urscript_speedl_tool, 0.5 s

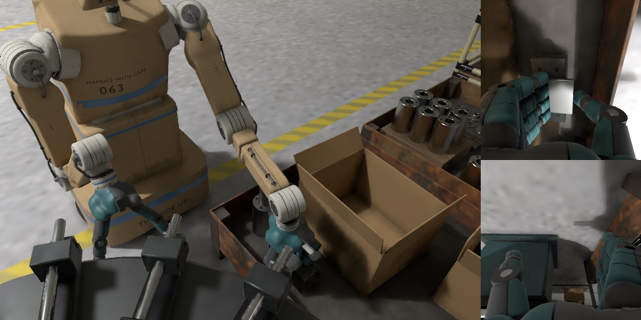R -279 799 570, 28 88 -37, 80 0 60, 156, tips 0 -96 181, 43 93 184, 14 93 184, -14 93 184, -43 93 184. L 146 937 628, 11 99 8, -79 14 -60, 47, tips 0 38 180, 43 -35 183, 14 -35 183, -14 -35 183, -43 -35 183. Camera 1167, 0 66 75, 100 0 0

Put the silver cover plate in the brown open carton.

speedl(in_tool([0.000, 0.000, 0.000, 0.00, 0.00, 0.00]), a=5) # right
rq_move(0) # right
set_thumb([0.000, 0.000, 0.000]) # right
set_index([0.000, 0.000, 0.000]) # right
set_middle([0.000, 0.000, 0.000]) # right
set_ring([0.000, 0.000, 0.000]) # right
set_little([0.000, 0.000, 0.000]) # right
speedl(in_tool([-0.001, 0.002, -0.001, 0.00, 0.00, 0.00]), a=5) # left
rq_move(205) # left
set_thumb([0.000, -0.005, -0.002]) # left
set_index([0.000, 0.005, -0.001]) # left
set_middle([0.000, 0.004, -0.001]) # left
set_ring([0.000, 0.004, -0.001]) # left
set_little([0.000, 0.005, -0.001]) # left
